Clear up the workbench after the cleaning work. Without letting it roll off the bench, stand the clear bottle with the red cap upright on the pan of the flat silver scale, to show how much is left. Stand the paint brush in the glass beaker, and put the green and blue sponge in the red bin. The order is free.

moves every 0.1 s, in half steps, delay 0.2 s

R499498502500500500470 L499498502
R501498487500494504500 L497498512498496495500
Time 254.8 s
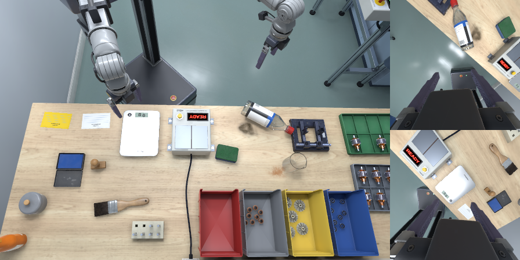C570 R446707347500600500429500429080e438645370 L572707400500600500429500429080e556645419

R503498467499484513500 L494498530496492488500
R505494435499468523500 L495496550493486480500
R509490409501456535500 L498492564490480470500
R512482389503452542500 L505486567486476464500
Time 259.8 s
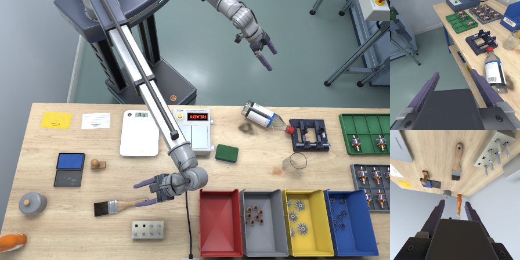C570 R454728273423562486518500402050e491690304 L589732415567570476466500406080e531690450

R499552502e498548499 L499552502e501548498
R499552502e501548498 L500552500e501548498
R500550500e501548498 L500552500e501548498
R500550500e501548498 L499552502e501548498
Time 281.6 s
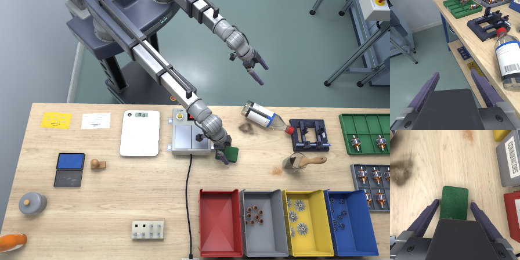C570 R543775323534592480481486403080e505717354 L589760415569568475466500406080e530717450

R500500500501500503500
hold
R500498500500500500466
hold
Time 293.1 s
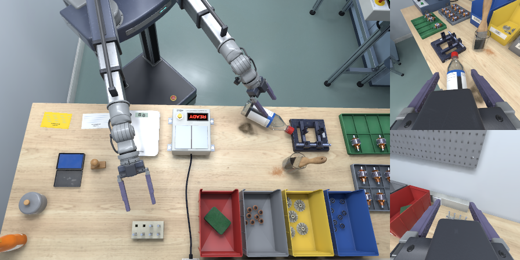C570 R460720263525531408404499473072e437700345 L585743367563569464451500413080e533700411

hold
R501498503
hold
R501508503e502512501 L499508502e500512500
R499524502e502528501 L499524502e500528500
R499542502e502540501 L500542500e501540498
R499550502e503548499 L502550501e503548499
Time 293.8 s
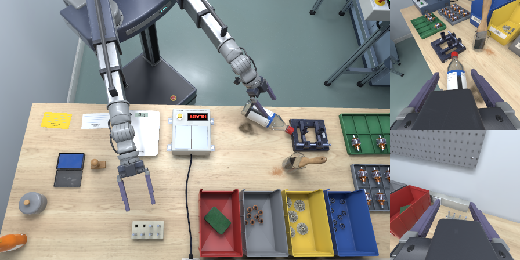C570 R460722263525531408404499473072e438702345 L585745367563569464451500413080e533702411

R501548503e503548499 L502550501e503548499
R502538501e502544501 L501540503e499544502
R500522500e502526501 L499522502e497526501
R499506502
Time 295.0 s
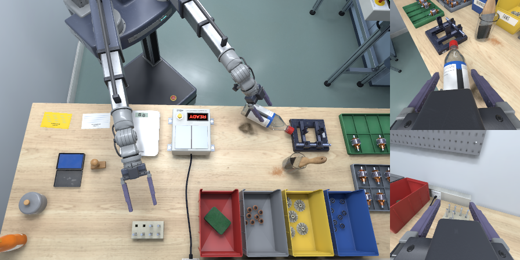C570 R460733263525531408404499473072e437713345 L586761367556576468451500413080e539713407

L502544501521500539500
L502536501520500536500
L499528502521500534500
L499520504519500533500
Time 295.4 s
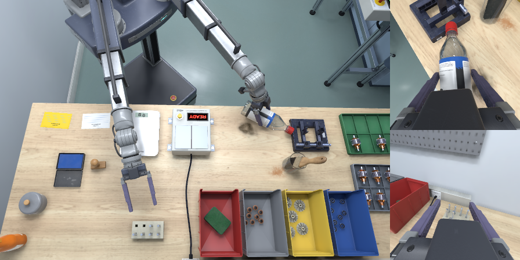C570 R460733263525531408404499473072e437713345 L587771366535592480451500413080e553713398

L497514503519500533500
L499510504518500531500
L497504503517500528500
L497500503515500528500
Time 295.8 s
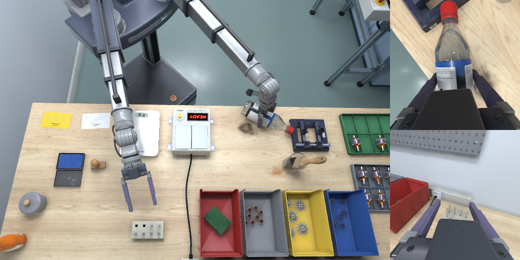C570 R460733263525531408404499473072e437713345 L587776366510599494451500413080e565713391

L497496503514500525500
L496494505514500525500
L493490506514500525500
L496490505511500520500
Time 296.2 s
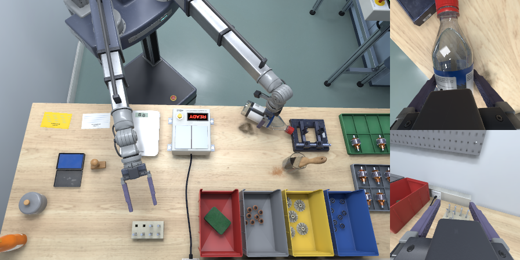C570 R460733263525531408404499473072e437713345 L586776367493600504451500413080e575713384

L497490503507500514460
L497492503503500508460
L499494504501500503460
L499496502
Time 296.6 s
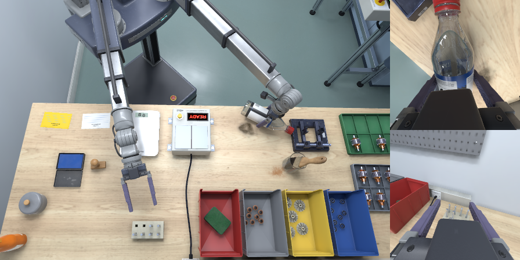C570 R460733263525531408404499473072e437713345 L585775367482598509451499413080e581713381

hold
L500496500500500500460
L500496500500500500490
L500496500500500500490
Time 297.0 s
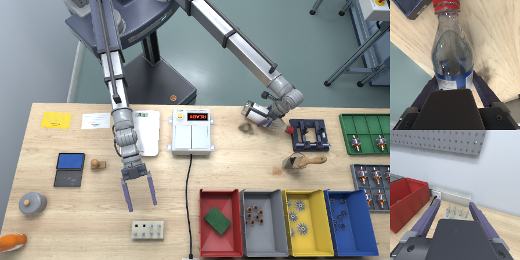C570 R460733263525531408404499473072e437713345 L585775367482598510451500413068e581713381

L499496502500500500490
L499496502500500500490
hold
hold
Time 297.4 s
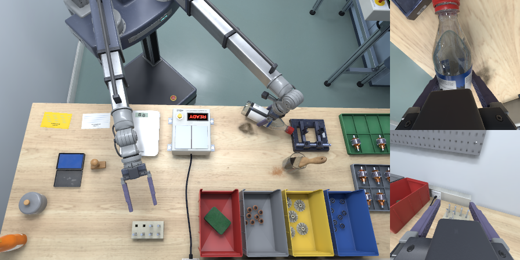C570 R460733263525531408404499473072e437713345 L585775367481598510451500413068e581713381

hold
hold
R499492502 L499492502
R499478502e502482501 L499480502e498482499
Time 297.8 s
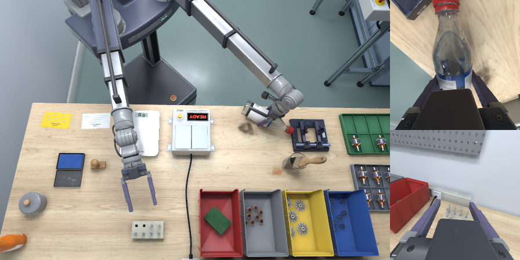C570 R460733263525531408404499473072e437713345 L585775367481598510451500413068e581713381

R499460502e502466501 L499460502e500466500
R499444504e502454501 L499444502e503454499
R499438504e501450503 L499436502e505450498
R499442502e502452501 L501438503e503452497
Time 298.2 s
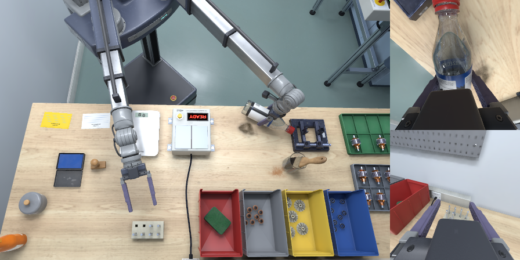C570 R460728263525531408404499473072e437707345 L585770367481598510451500413068e581707381

R499450502e503452499 L501444503e500452500
R499466502e503464499 L499460502e495464502
Re502484501 Le495484502
L499494502
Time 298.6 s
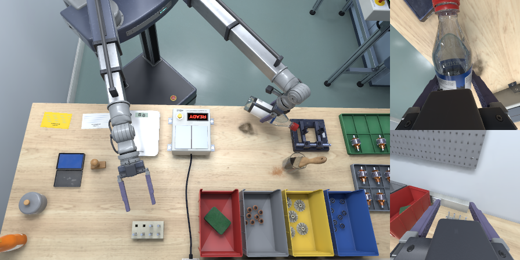C570 R460718263525531408404499473072e438698345 L585760367481598510451500413068e581698381

hold
hold
R499496504
R496496505 L499496502498500499500
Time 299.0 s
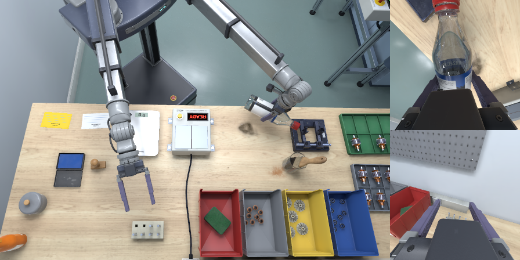C570 R460718263525531408404499473072e438698345 L585759367481598510451500413068e581698381

R487498510500502500500 L492498493490506498500
R474498517 L485498483478514500500
R456496530500504500500 L473496472466524499500
R441496539498506499500 L464492462455528495500
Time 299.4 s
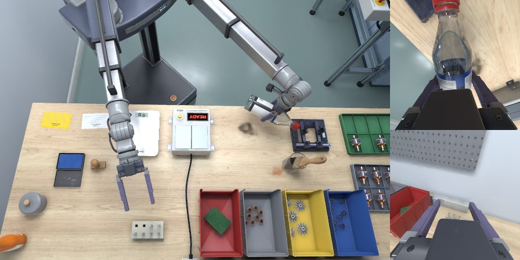C570 R458718264524532408403499474072e436698346 L584759365482598504447494415068e579698382

R436496546498508499500 L453486455450530491500
R435498545498508499500 L448480453449530488500
R433498544500510500500 L443472453450530486500
R430498545500510500500 L440462452448530484500
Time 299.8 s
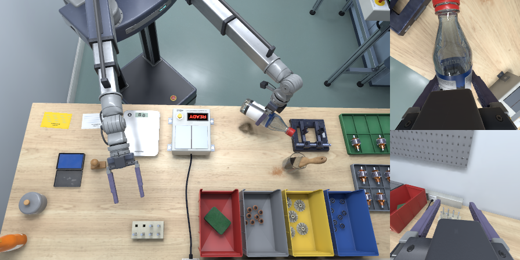C570 R446718272520531407402499478072e428697355 L576758356485596476431473433068e569697392

R430496545498510499500 L434454454449528482500
R430496545498510499500 L429448456448526479500
R428498544498510499500 L419440459449524477500
R424498545499510502500 L414432461450522475500
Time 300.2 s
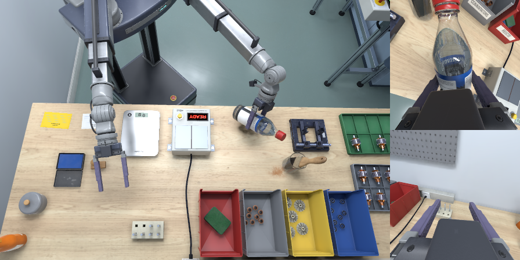C570 R433717279515531406401499484072e420698364 L565751348489586450417464457068e555698401

R421498546499512502500 L405426464450520475500
R422498544500512500500 L398424470452518474500
R423498542498512499500 L392424474454516475500
R424496539498512499500 L390428479460514475500
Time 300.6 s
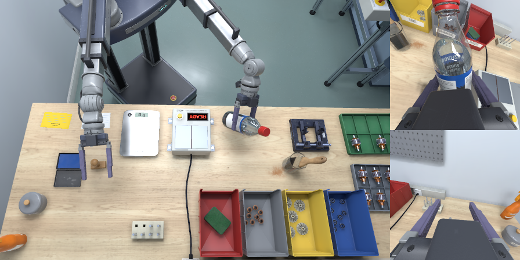C570 R418717288508532405400498491072e411697374 L547739340493566425407469482068e536697409

R428496534500514500500 L388434483465512480500
R432496531500514500500 L383438485469512481500
R432498529500512500500 L382446489472512484500
R434498525500512500500 L378452492476512486500
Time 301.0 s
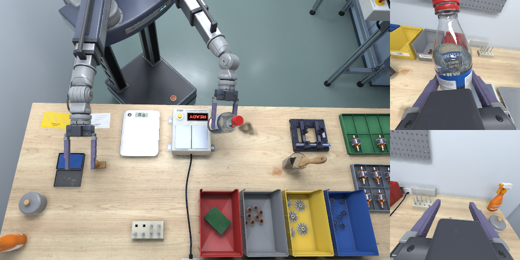C570 R402717296499531405400499501072e403697380 L522724334494543410401484499068e516697414

R439498523499512502500 L379458495479512487500
R442498520499510502500 L376464498482512491500
R445496519498510499500 L375470499485514494500
R448496518498510499500 L372474502487514495500
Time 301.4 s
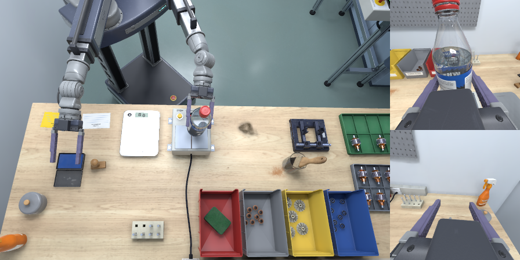C570 R391717300492531405400499508072e397698384 L501717333491531405401493507068e497698416

R448498516500510500500 L373478505489516496500
R451498515499510502500 L371482509491516496500
R454498514499510502500 L372486513493518497500
R456496513498508499500 L375488517494518498500
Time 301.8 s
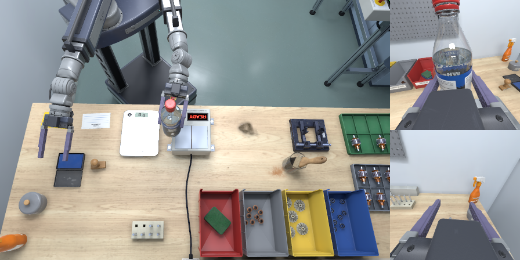C570 R379717303485531406401499515072e392698386 L472712333481523405402498519068e480698417

R461498510498506499500 L389492518496516500500
R470498510500506500500 L406494518497514501500
R479498509 L431496515500510500500
R486494507500504500500 L454494512500508500500
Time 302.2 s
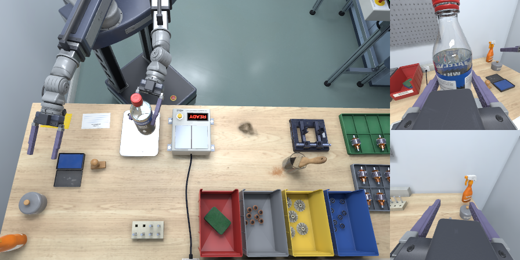C570 R372717304482531407402499519072e388698387 L451711335472521406404500528068e467698419

R492494503 L477496508
L491498505
R502498501
hold
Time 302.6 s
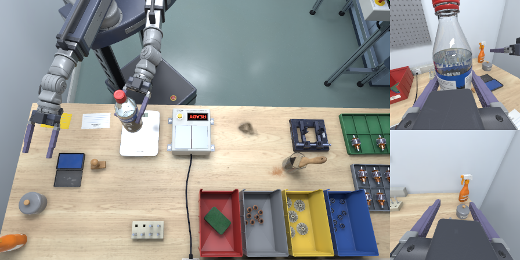C570 R369717305480531407402499521072e387697388 L442711337468521408405500532068e463697420

hold
hold
hold
L506496502
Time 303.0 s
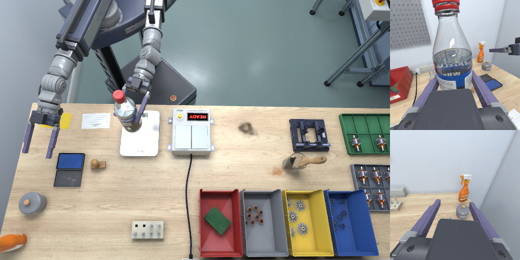C570 R369717305480531407402499521072e387698388 L442711337468521408405500533068e463698420

R506496502
hold
hold
R501498503
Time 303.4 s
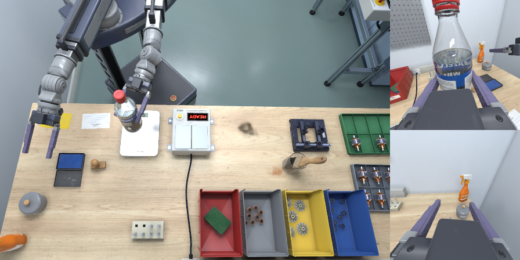C570 R369717305480531407402499521072e388698388 L443711337468521408405500533068e463698420

hold
R501500503 L501500503
R501508503e500514500 L501508503e502514501
R501522503e500526500 L501522503e502526501
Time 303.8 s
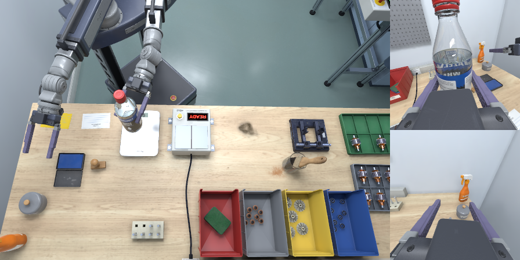C570 R369717305480531407402499521072e388698388 L443711337468521408405500532068e463698420

R502536501e500538500 L503536503e502538501
R504548501e501546498 L503548503e500546500
R504558501e501548498 L503558503e501548498
R501556503e499548497 L501558503e501548498
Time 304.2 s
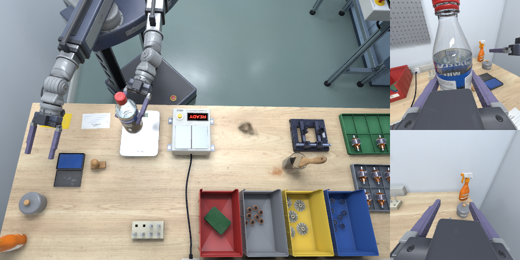C570 R369724305480531407402499521072e388704388 L443718337468521408405500533068e463704420

R501552503e500548500 L502552501e501548498
R501550503e500548500 L502548501e501548498
R503550503e500548500 L501550503e500548500
R501550503e500548500 L501550503e500548500
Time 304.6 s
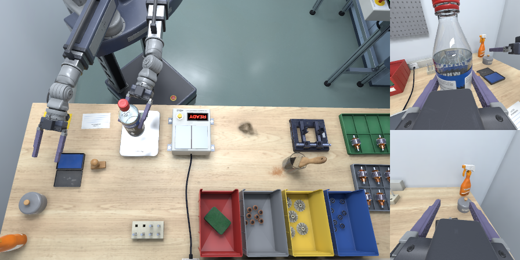C570 R369735305480532408402499521072e388715387 L443729337468522408405500533068e463715420

R502550501e500548500 L501550503e500548500
R502550501e501548498 L503550503e502548501
R502550501e500548500 L503548503e502548501
R501546503e500548500 L503546503e502548501
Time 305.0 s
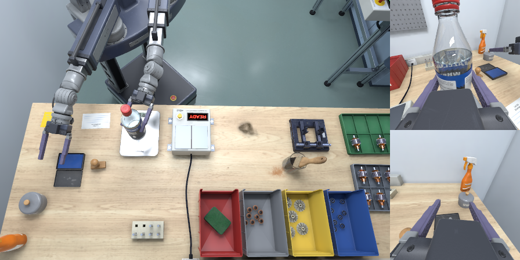C570 R369744305480532408402499521072e388725387 L443738337468523408405500533068e463725420

R501538503e501548503 L502538501e502548501
R503524503e501534503 L502524501e502534501
Re502516501 Le500516500
hold
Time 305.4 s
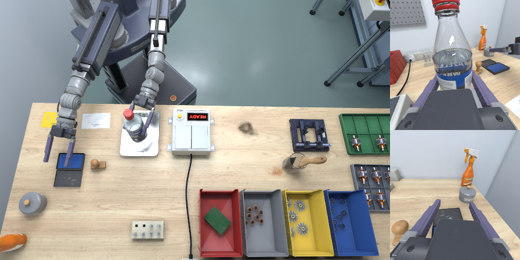C570 R369753305480531407402499521072e388734388 L443746337468521408405500533068e463734420

L501496503
hold
hold
hold
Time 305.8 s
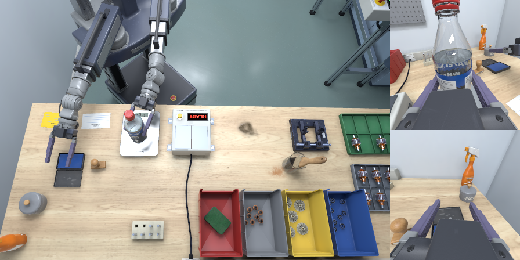C570 R369753305480531407402499521072e388734388 L443747337468521408405500532068e463734420

R502498501
R502500501 L503498503
L503500503
R501502503e499508502 L501504503e502508501
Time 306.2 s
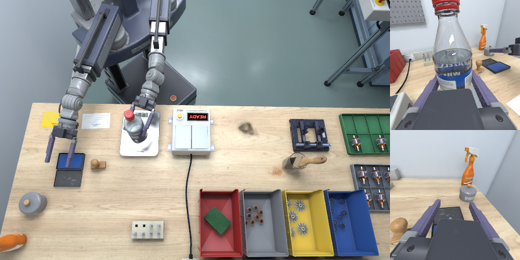C570 R369754305480531407402499521072e388734388 L443747337468521408405500533068e463734420

R501504503e499512502 L501506503e500512500
R501506503e500512500 L502506501e500512500
R502506501e500510500 L502504501e500510500
R501506503e500510500 L501506503e500510500
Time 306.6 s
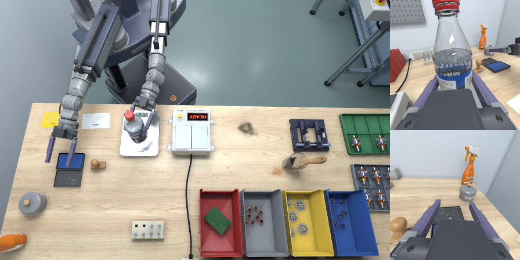C570 R369755305480531407402499521072e388735388 L443749337468521408405500533068e463735420

R501508503e500510500 L501508503e500510500
R501496503e500500500 L501496503e500500500
hold
R503494499
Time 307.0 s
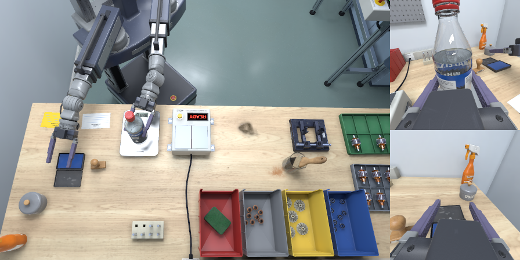C570 R369756305480531407402499521072e388737388 L443749337469520407405500532068e463737420

hold
hold
L502496501500500500514
L502498501
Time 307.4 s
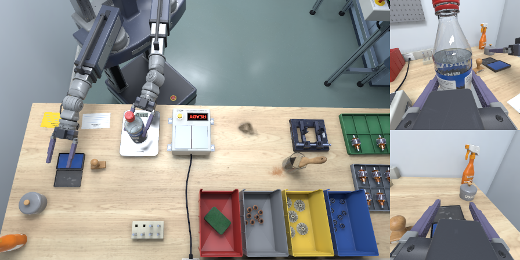C570 R369756305480531407402499521072e388736388 L443749337468521408405500533068e463736420

hold
hold
hold
hold
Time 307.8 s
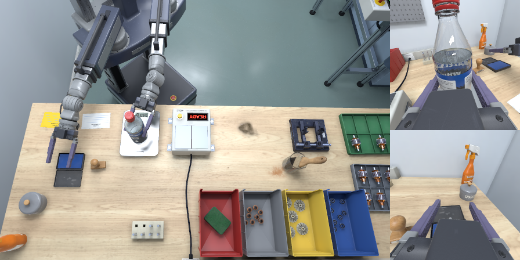C570 R369756305480531407402499521072e388736388 L443749337468521408405500533068e463736420

hold
hold
hold
L505498509
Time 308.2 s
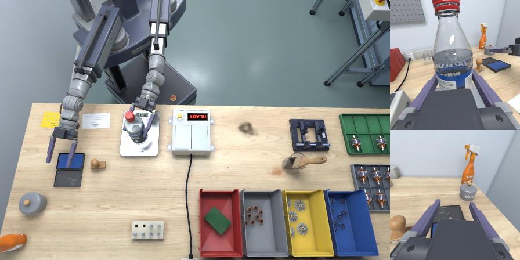C570 R369756305480531407402499521072e388736388 L443749337468521408405500532080e463736420

L508498518
L513498533
L516498545
L522498558
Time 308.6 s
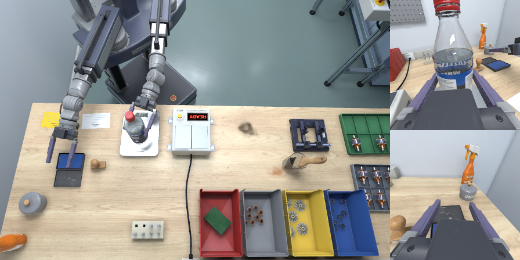C570 R369756305480531407402499521072e388736388 L444749340468521408405500533080e464736423

L526498564
L526498569
R502498501 L524498568
L522498563
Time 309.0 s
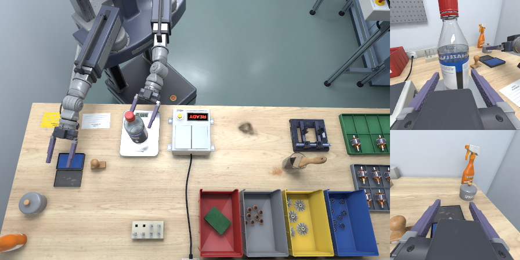C570 R369756305480531407402499521072e388736388 L448749352468521408405500533080e467736435

L520498553
L512498535
hold
hold
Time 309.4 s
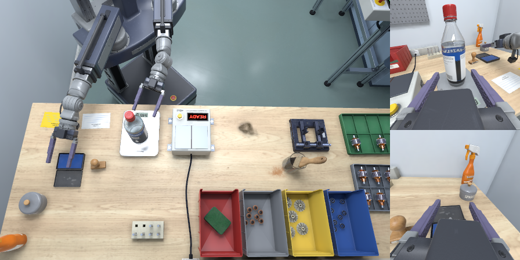C570 R369756305480531407402499521072e388736388 L451749362468521408405500533080e470736446

hold
hold
hold
hold
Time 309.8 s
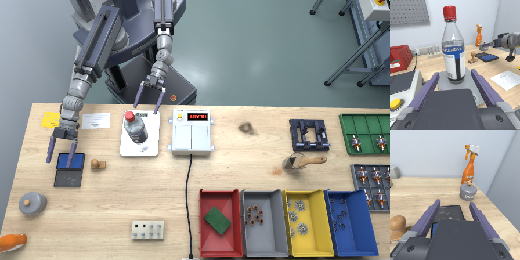C570 R369756305480531407402499521072e388736388 L451749363468521408405500533080e470736446

hold
hold
hold
hold
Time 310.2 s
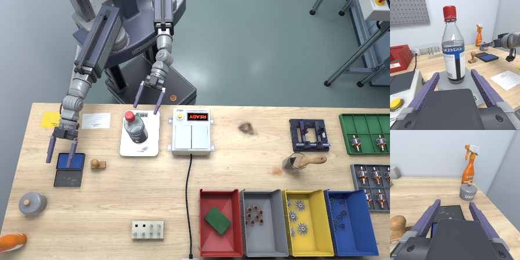C570 R369756305480531407402499521072e388736388 L451749363468521408405500533080e470736446

hold
hold
hold
hold
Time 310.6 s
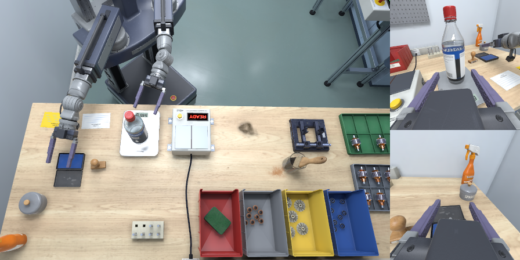C570 R369756305480531407402499521072e388736388 L451749363468521408405500533080e470736446

done
